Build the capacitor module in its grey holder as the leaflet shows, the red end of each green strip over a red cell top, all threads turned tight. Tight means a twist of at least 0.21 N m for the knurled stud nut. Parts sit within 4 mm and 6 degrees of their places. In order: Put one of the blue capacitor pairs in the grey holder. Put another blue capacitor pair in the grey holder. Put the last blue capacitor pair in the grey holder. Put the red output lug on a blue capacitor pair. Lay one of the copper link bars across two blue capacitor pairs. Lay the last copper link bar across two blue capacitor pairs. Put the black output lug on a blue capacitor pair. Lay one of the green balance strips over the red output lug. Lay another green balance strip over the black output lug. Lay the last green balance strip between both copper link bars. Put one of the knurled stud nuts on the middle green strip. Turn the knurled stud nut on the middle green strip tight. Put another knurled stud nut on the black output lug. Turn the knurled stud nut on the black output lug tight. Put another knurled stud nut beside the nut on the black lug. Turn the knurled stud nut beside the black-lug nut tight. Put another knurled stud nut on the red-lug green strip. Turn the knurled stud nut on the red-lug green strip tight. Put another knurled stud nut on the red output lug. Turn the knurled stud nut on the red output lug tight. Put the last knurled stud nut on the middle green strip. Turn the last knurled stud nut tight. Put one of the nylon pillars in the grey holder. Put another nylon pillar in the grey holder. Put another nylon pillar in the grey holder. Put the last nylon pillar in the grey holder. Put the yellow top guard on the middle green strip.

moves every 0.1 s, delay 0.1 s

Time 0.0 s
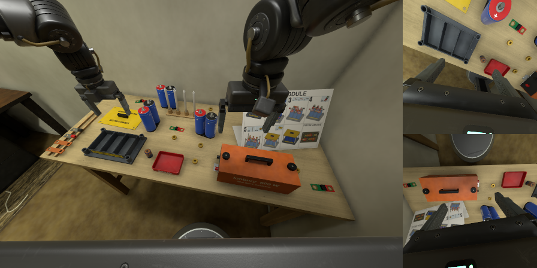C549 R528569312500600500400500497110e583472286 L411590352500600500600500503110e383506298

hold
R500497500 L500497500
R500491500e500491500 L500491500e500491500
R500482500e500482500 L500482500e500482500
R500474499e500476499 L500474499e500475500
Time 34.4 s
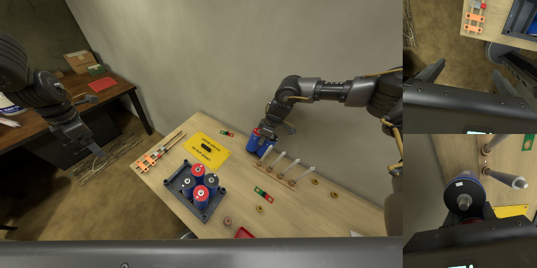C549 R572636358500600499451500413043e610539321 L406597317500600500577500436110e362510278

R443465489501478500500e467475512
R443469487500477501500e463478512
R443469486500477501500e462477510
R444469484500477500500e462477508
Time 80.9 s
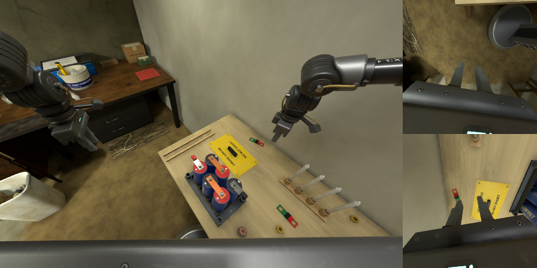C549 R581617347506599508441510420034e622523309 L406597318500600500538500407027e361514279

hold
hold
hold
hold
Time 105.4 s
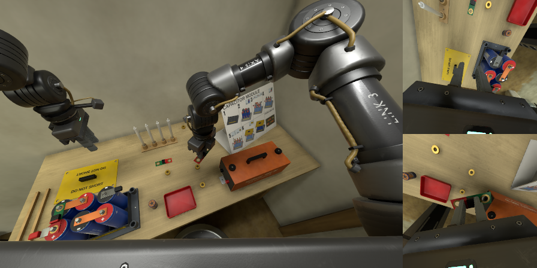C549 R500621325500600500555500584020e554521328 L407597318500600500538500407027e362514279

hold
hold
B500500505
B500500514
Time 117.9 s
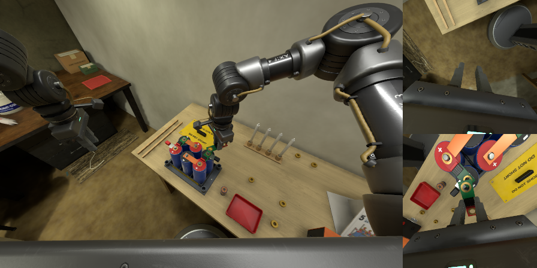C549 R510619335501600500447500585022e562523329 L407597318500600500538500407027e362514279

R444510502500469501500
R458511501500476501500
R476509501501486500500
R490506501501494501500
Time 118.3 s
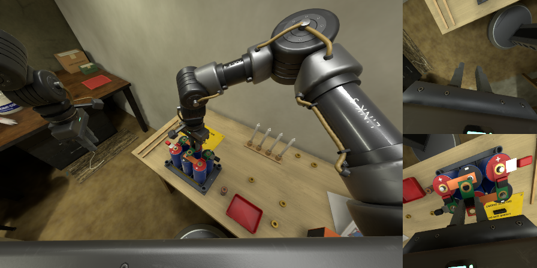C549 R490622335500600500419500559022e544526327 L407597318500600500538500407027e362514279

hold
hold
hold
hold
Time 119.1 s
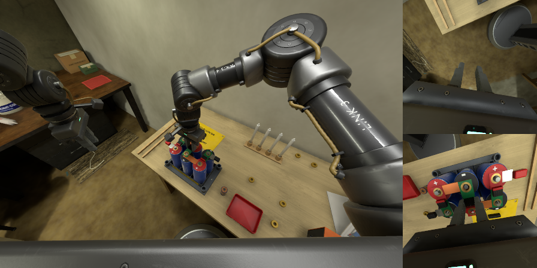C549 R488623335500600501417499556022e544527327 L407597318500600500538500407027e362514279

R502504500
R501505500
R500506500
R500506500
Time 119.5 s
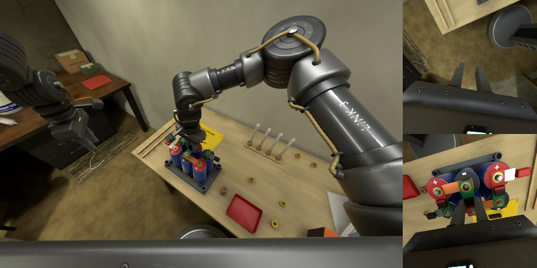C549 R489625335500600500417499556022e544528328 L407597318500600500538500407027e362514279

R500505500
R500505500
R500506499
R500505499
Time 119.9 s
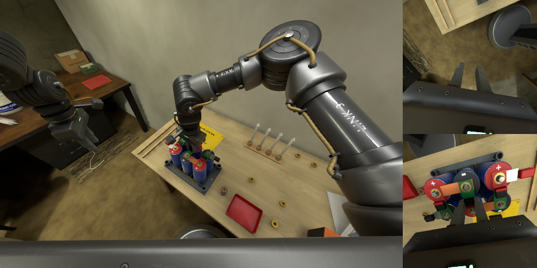C549 R489628335500600501417499556022e543530328 L407597318500600500538500407027e362514279

hold
R500500500
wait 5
R500500500500500500510
hold
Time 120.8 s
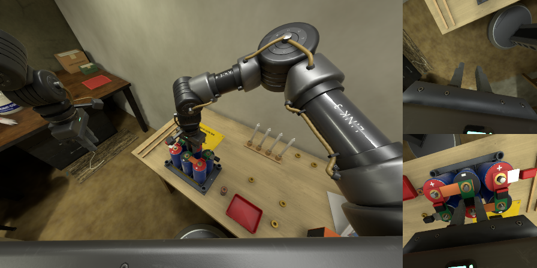C549 R489628335500600501417499556022e543530328 L407597318500600500538500407027e362514279

hold
hold
R502495499
R507485497500502500500
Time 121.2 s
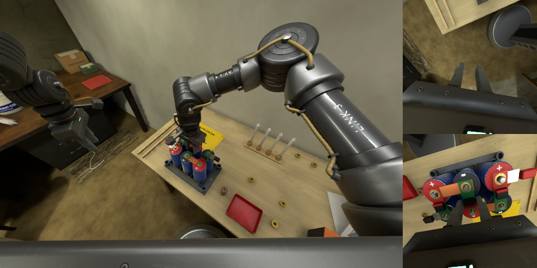C549 R489628335500600501417499556032e543529328 L407597318500600500538500407027e362514279

R517478492500505500500
R535479483500510500500
R551485477500514501500
R561493476500516501500
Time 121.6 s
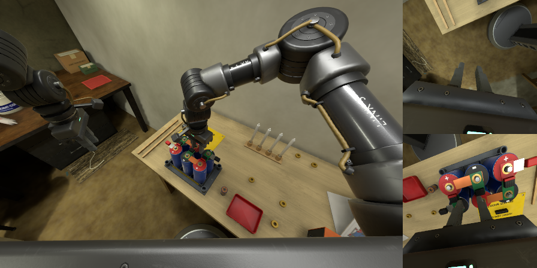C549 R501620330499600501425499566032e557523329 L407597318500600500538500407027e362514279

R563499478500518501500
R563503480500518500500
R562505483501518500500e556499492
R563507486501518500500
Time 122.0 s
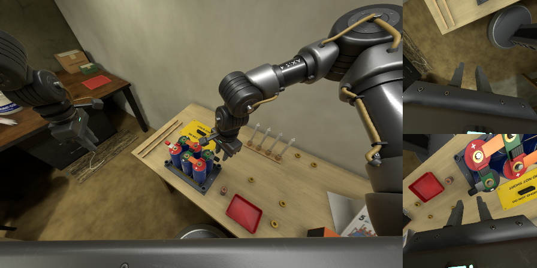C549 R526620322498600503443497582032e581523328 L406597317500600500538500407027e361514279

R565510489501519500500
R565512493500519500500
R565513497500519500500
R564513500501519500500e561513471
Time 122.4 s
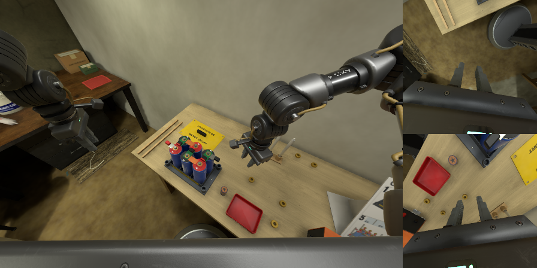C549 R552625320498600504467496594032e607528321 L406597318500600500538500407027e361514279

R563513503501519500500e557514466
R563513508501519500500e556514461
R563513511501519499500
R563512515502519499500
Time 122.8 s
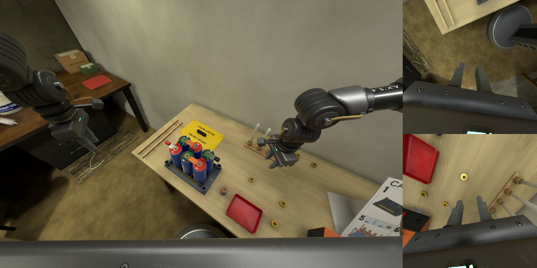C549 R578630323500600506493494600032e630533306 L407597318500600500538500407027e362514279

R562513518502519499500
R561514521501519500500
R559514524501518499500
R557515528501518499500
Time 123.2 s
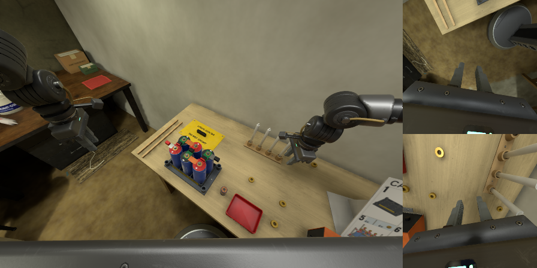C549 R602636332501600507520493598032e644540293 L406596318500600500538500407027e361514279

R555517530502517499500
R553521532502517499500
R550525533502516499500e498522506
R546529534502515499500e495525511
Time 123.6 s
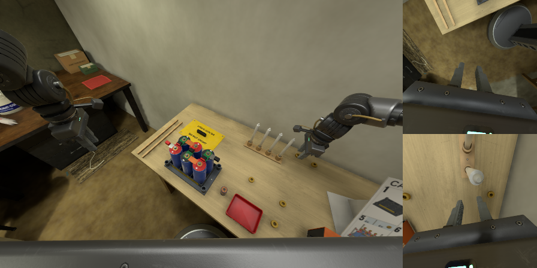C549 R624644344504600508542491590032e646547291 L406597318500600500538500407027e362514279

R540530531501513499500
R530525525501510499500
R518516519501506499500
R507508510
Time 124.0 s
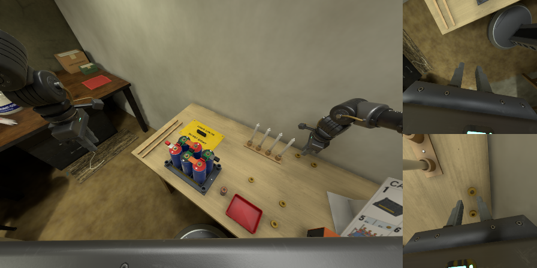C549 R637654354506600507555491583032e642554296 L406597317500600500538500407027e361514278

R501502505501501500500
R500500501
hold
hold
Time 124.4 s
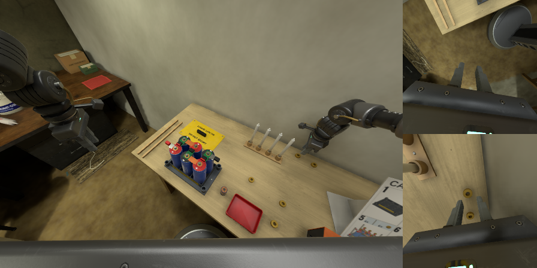C549 R638655355506600508556490582032e641555297 L406597318500600500538500407027e362514279

hold
hold
hold
R499500500
hold
R499500500
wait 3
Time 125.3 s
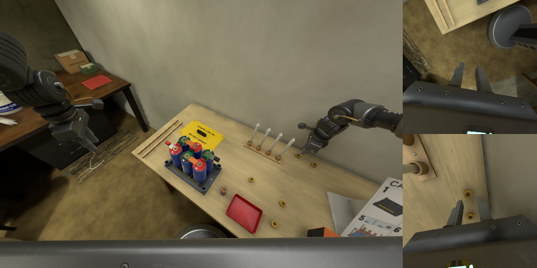C549 R638655355506600508556490582032e641555297 L406597318500600500538500407027e362514279

R500510500500500500506
R499521500
R499527500
R500526500501500500500
R500519500
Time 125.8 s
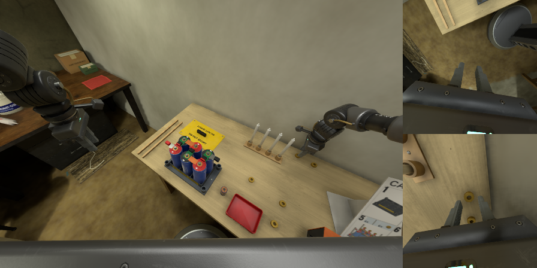C549 R637663355506600508556490583038e639560299 L406597318500600500538500407027e362514279

R500512499
hold
hold
hold
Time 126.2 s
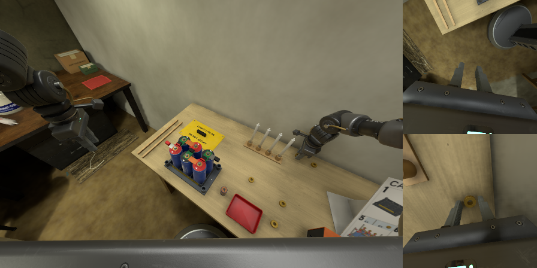C549 R637667355506599509556490582038e639562300 L406597318500600500538500407027e362514279

R500500501500500500462
hold
hold
hold
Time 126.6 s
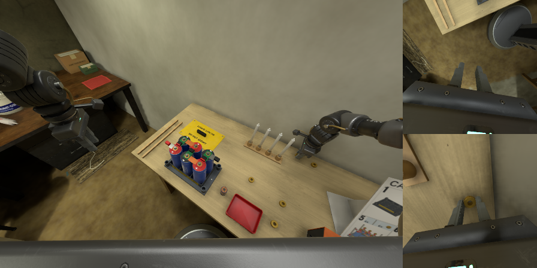C549 R637667355506599509556490582027e639562300 L406597318500600500538500407027e362514279

R499498499
R496487496500498500500
R490474492500497500500
R480460485500494500500
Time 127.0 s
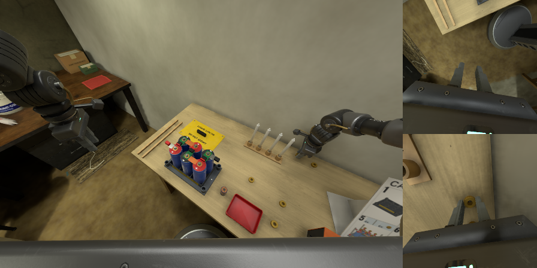C549 R635663354506599509554489584027e641559297 L406597317500600500538500407027e361514279

R471454479499491500500
R463453474499488500500
R458458472498486501500e508476487
R452466471498485501500
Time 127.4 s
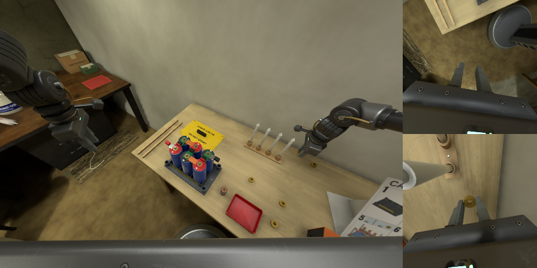C549 R622645344504599509541490591027e646549290 L406597318500600500538500407027e362514279

R447473471498483501500
R443480471498482500500
R441482473498481500500
R439484476498481501500e478487527
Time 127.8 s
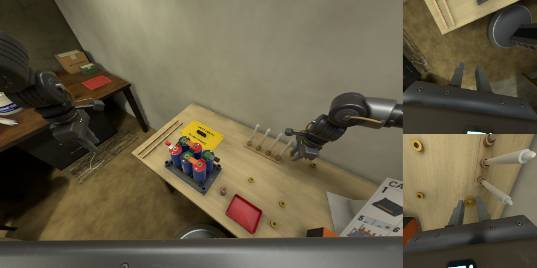C549 R601636333502600509518491598027e644545293 L406598318500600500538500407027e361515279

R437485479498481501500e471484534
R437486483497480500500
R435485486498480500500
R434485490498480500500e448475543
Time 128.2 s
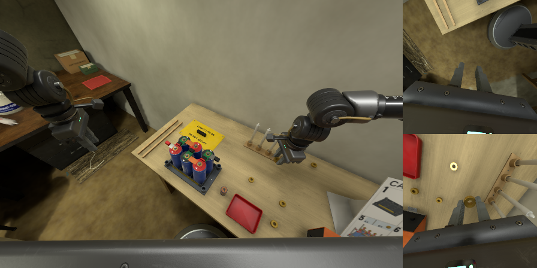C549 R576629325500600507490493599027e630538308 L406597318500600500538500407027e361514279

R434485494498480500500e442471540
R434484499498480500500e437474536
R435485502498480500500e439483530
R436485506498480500500e438486525
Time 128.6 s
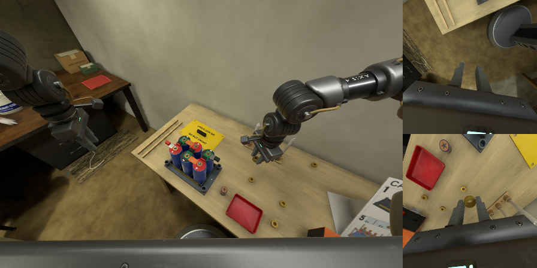C549 R550623323499600504464496593027e605528322 L407597318500600500538500407027e362514279

R437486509498480500500e440489520
R436488514499481500500e440490516
R437491517499481500500e440493512
R438494520499481500500e440496508
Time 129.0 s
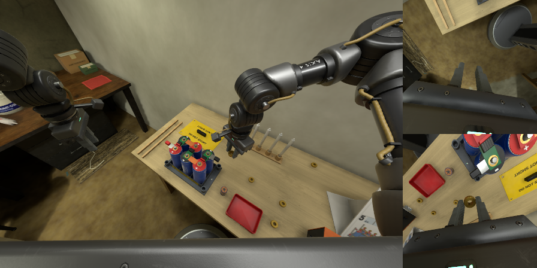C549 R524618328500600501440499580027e580524328 L406597318500600500538500407027e362514279

R439497523500482500500
R441503526500482500500
R445507527500484500500
R457510522500487500500
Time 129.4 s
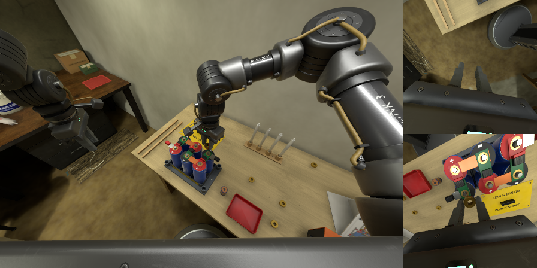C549 R500619337500600500422500563027e556525329 L407597318500600500538500407027e362514279

R471511516500491500500
R487508509
hold
R502501500501500500500
